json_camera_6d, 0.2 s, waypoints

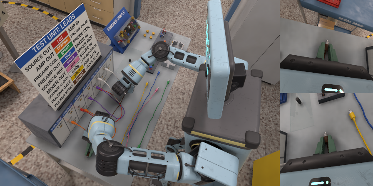R -70 -54 1264, 21 -14 97, 91 38 -15, 13. L -269 321 987, -35 92 18, -91 -38 14, 13. Base. Camera 1895, 10 -56 -82
{"right": {"position": [-0.070, -0.054, 1.264], "rotation": [0.350, -0.913, -0.209, 0.912, 0.384, -0.146], "gripper": 0.013}, "left": {"position": [-0.269, 0.321, 0.987], "rotation": [-0.200, 0.115, -0.973, -0.913, -0.381, 0.143], "gripper": 0.013}, "base": [0.000, 0.000, 0.000]}

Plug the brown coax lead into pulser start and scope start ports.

{"right": {"position": [-0.066, -0.055, 1.259], "rotation": [0.350, -0.913, -0.210, 0.912, 0.384, -0.146], "gripper": 0.000}, "left": {"position": [-0.265, 0.320, 0.982], "rotation": [-0.200, 0.115, -0.973, -0.913, -0.382, 0.142], "gripper": 0.000}, "base": [0.000, 0.000, 0.000]}
